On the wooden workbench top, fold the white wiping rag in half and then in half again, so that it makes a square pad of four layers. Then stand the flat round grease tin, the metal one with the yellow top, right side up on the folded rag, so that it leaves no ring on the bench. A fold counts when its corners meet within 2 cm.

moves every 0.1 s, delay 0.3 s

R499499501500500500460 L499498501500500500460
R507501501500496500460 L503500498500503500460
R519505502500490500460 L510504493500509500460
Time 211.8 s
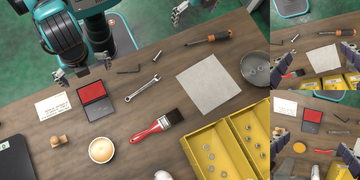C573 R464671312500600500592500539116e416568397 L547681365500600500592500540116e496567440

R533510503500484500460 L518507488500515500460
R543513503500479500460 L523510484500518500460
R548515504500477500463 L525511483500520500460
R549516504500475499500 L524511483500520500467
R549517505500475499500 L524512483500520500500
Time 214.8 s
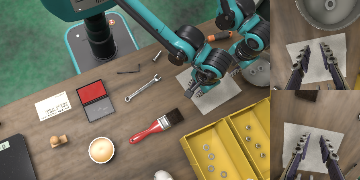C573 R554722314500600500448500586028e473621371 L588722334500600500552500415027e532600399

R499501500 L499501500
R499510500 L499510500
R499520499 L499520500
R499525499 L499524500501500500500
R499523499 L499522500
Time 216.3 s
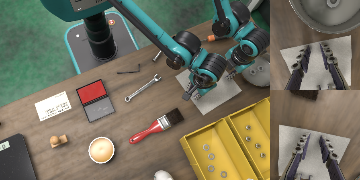C573 R554730314500600500449500586022e474627370 L588730334500600500552500414020e535606396

R499504500
L499504500
R499505500
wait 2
R499497500498500499500 L499496500498500499500
R499487500496500497500 L499487500496500498500
R501475497491500494500 L501475498491500495500
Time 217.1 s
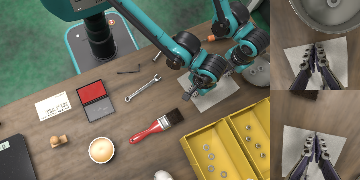C573 R554731314500600500449500586002e474628370 L588731334500600500552500414002e535607396

R503463494487500491500 L503463494487500491500
R508455487483500490500 L507455486483500489500
R514453478482500489500 L513453477482500488500
R519457470482500488500 L519457470482500488500
R521464467482500488500 L521464467481500488500
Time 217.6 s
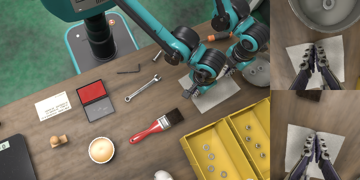C573 R555724313506599490449512585002e471616374 L589724332506599490551489415002e531597401

R519474470481500488500 L519474470481500488500
R515482476482500488500 L514482477482500488500
R509489486486500491500 L508489486487500491500
L504494493
R501497498
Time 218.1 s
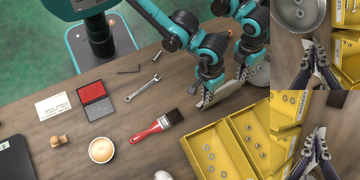C573 R563709301520592466453540579002e469609376 L596709321520592466547460421002e528591406

L499498499498500499500
hold
hold
hold
hold
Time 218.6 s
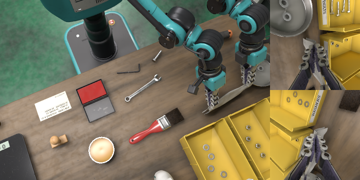C573 R564708298525587457455550575002e469608377 L598708318526587458545451426002e528591406

hold
R497497501 L498497501
hold
L498496501
hold
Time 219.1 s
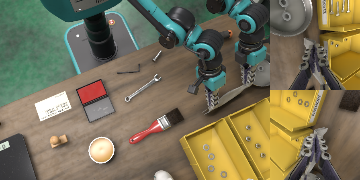C573 R564708298525587457455550575002e469608377 L598708318526587457545450426002e528591406

hold
hold
hold
hold
hold
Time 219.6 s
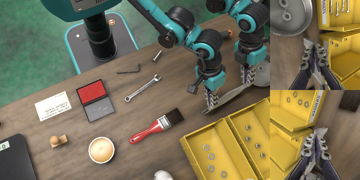C573 R564708298525587457455550575002e468607377 L598707318526587457545450426002e527591406

hold
hold
hold
hold
hold
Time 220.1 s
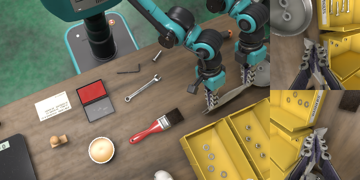C573 R564708298525587457455550575002e468607377 L598707318526587457545450426002e527591406

R495502507 L494503507
R490507514499499499500 L490508514
R485514523 L485515523
R480519529 L481520529500501500500
R477524533 L478525533
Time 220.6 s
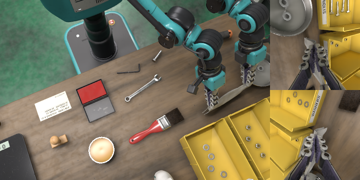C573 R564708299525587457455550575002e468607378 L597708319526587457545450426002e527590407

R476528534 L476528535
R476529535 L476529535
R477528534 L477528534
R479525532 L478524532
R481521528 L481520528
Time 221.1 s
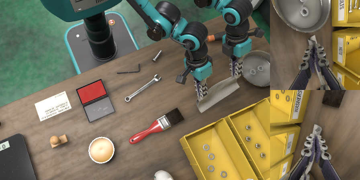C573 R556718311527586456455551573002e468604382 L590718331526586456544449426002e529591407

R484515523 L484515523
R487510517 L488510517
R492505511 L492505511
hold
hold
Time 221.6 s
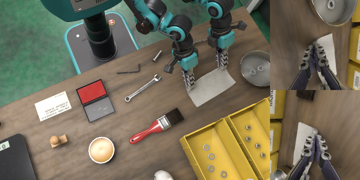C573 R549727323526586457455551574002e470604384 L583727343526586457544450426002e532594406

hold
hold
R498498500500500500516 L498498501500500500516
hold
hold
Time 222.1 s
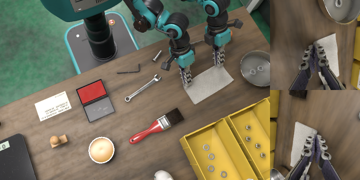C573 R548729325526586457455550574002e470604385 L582729345525587457544450425002e532594406

hold
L499498500
R499498501
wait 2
R494486505500500500512 L495488504500498501540
R489472509501501499500 L492478507500496502540
R480458507504506498500 L490474507500491505540
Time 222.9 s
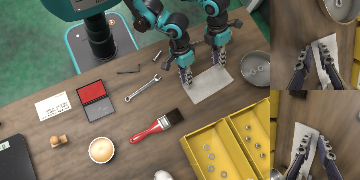C573 R548728325526586457455550574018e470604385 L581729345525587457544450425018e532594406

R473451500508511497500 L490477505500486508540
R468454484511516497500 L492482500501482511522
R466462470512518497500 L493485497501480512500
R464471459513520497500 L493486494501480512500
R461478454512520497500 L493487492501479512500
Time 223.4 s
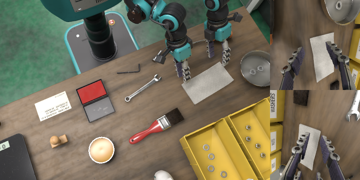C573 R541714326524589461464546581030e460592387 L579721347524589461558455432065e526587411

R458483453512521498500 L493488491501479511500
R456487454512521498500 L493490489502479511500
R454490455511521499500 L494492488502479511500
R453492455511522499500 L495494487502478510500
R451493456511522500500 L495495487503478510500
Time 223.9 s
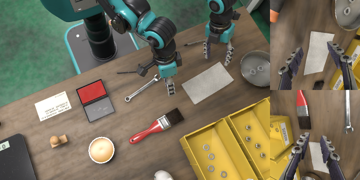C573 R525705309518594471491531595030e449587381 L576717343518593469582468452065e522584411

R450494457511522500500 L495496486503478509500
R450495458510522501500 L495496486503478509500
R449496458510522501500 L495497486503478508500
R450497459509522502500 L495497486503478508500
R449499459509522502500 L496498486504478508500
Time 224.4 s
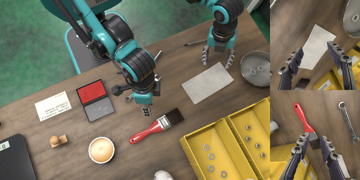C573 R505703291512598482520516597030e442588372 L575715338513597479596482479065e521586409

R449502459509522503500 L496499486504478508500
R450505459509522503500 L495500486504478507500
R451510460508522504500 L495502486504477506500
R453515463507521504500 L495504487505477506500
R459521468505517503500 L496507489505477506500
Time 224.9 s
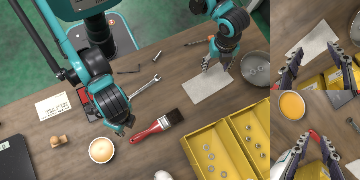C573 R485704275505600493549504587030e436593361 L573715332508599488599494509065e522589404

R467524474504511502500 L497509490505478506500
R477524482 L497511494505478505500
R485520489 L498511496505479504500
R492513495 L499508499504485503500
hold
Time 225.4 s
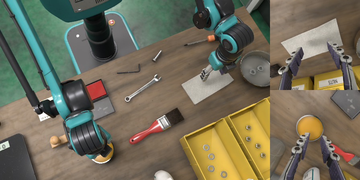C573 R469712262501600500566499575030e432604350 L571719327502600497592499540065e524595398

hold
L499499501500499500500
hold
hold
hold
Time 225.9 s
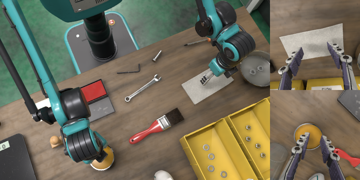C573 R467716261501600500567499575030e432606349 L571721327500600500586500551065e525598396

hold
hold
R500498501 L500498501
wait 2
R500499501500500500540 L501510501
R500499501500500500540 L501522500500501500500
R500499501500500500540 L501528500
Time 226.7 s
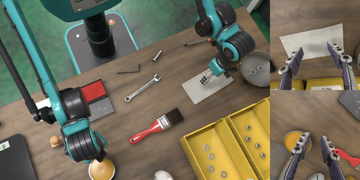C573 R467716261501600500567499575030e432606349 L571721327500600500586500552065e525598396

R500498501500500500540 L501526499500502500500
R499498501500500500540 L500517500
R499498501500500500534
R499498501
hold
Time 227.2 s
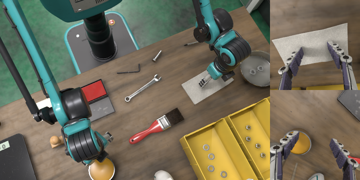C573 R468716261501600500567499575104e432606349 L572731326500600500587500550065e528604392

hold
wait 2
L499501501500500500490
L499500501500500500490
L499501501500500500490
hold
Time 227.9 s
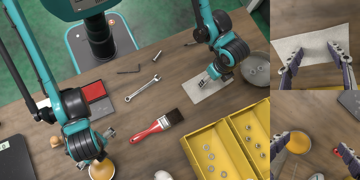C573 R467716261500600500567499575116e432607348 L572731326500600500587500550065e528604392

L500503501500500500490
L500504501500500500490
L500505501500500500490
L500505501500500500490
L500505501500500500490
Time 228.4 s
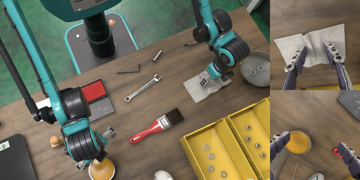C573 R467716261501600500567499575116e432607348 L572730326500600500587500550046e527604392

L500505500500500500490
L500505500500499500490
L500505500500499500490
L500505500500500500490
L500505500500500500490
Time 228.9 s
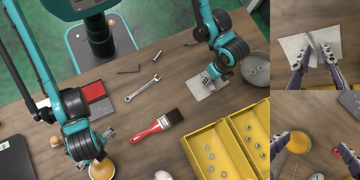C573 R467716261501600500567499575116e433607348 L572730326500600500587500550027e527604392

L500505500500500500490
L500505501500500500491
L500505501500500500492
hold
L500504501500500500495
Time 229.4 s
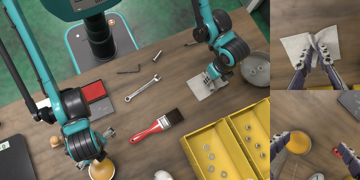C573 R467716261501600500567499575116e432607348 L572730326500600500587500550007e527604392

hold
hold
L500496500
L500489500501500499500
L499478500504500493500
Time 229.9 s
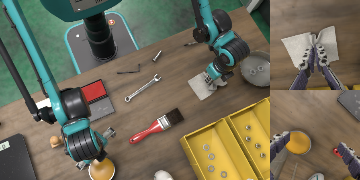C573 R467716261501600500567499575116e432607348 L572731326500600500587500550004e528604392

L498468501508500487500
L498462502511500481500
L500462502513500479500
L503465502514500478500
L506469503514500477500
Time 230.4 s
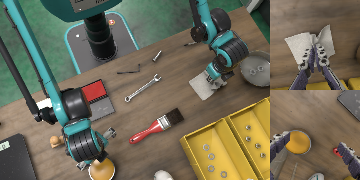C573 R468716261500600500567499575116e432606349 L572723326511599507586487550004e522599393

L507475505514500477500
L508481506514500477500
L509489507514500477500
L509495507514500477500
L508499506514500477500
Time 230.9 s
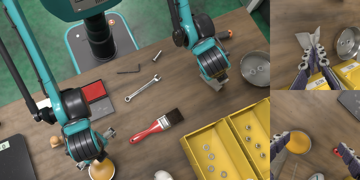C573 R467716261500600500567499575116e432606349 L574711328540588524577453544004e514598390

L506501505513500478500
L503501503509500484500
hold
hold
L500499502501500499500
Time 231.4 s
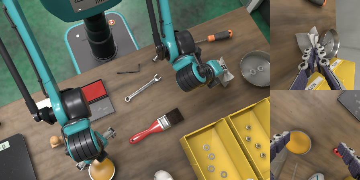C573 R467716261500600500567499575116e432606349 L577711329564567537558426534004e510606382

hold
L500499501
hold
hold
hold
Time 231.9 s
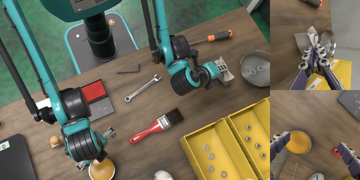C573 R467716261500600500567499575116e432606349 L577711329566564538556424532004e510608381

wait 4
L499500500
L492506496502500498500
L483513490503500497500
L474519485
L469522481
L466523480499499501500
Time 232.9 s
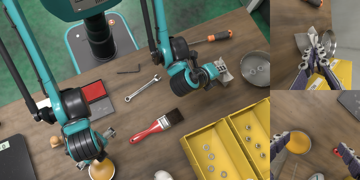C573 R467716261500600500567499575116e432606349 L575713328567563539555422531004e509610379

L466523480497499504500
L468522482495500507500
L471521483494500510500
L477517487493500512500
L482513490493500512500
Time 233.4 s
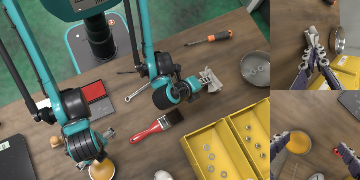C573 R467716261500600500567499575116e432606349 L562723320566565539556424532004e503619374

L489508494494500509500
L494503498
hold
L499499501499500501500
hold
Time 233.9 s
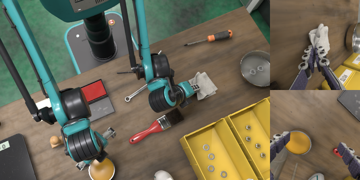C573 R467716261501600500567499575116e432606349 L555729316556576533566435538004e503618374

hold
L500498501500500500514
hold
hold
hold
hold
